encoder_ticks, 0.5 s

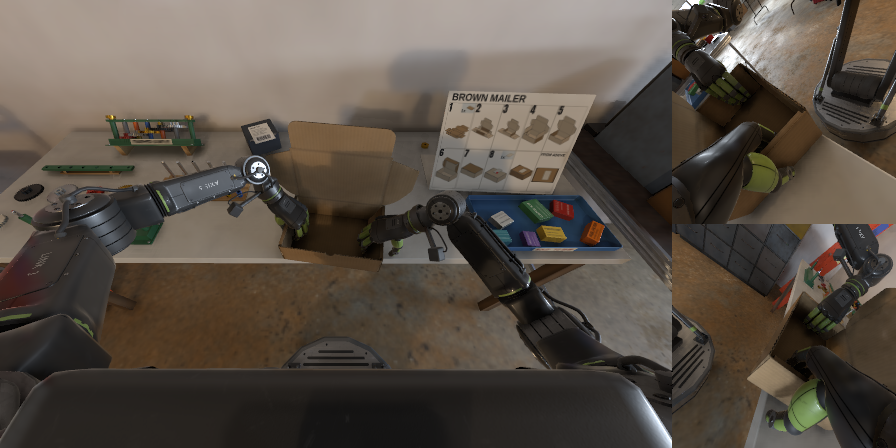R joints 22 34 -30 107 68 -79 -44, 397 -121 731, 0 2 -100, 15 99 2, 59, tips 16 13 125, 21 87 125, 4 87 125, -13 84 122, -26 81 111. L joints 69 35 -88 79 -75 68 103, 460 135 721, 4 13 -99, 39 91 13, 4, tips 17 -40 124, 22 -60 122, 4 -57 123, -12 -56 120, -28 -61 109. Torso joints 340. Base. Head 0 55. Camera 92 0 1298, 57 0 -82, 0 -100 0
2299,2430,1705,3263,2823,1147,1547,59,16,13,125,21,87,125,4,87,125,-13,84,122,-26,81,111,2834,2450,1041,2943,1194,2823,3220,4,17,-40,124,22,-60,122,4,-57,123,-12,-56,120,-28,-61,109,340,0,0,2048,2049,2674

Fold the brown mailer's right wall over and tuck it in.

2300,2429,1705,3262,2823,1146,1547,6,20,50,121,23,68,124,3,69,123,-15,69,120,-26,85,110,2828,2447,1037,2934,1190,2822,3213,0,15,-67,112,21,-45,117,4,-59,124,-12,-56,120,-28,-62,109,339,0,0,2048,2048,2673
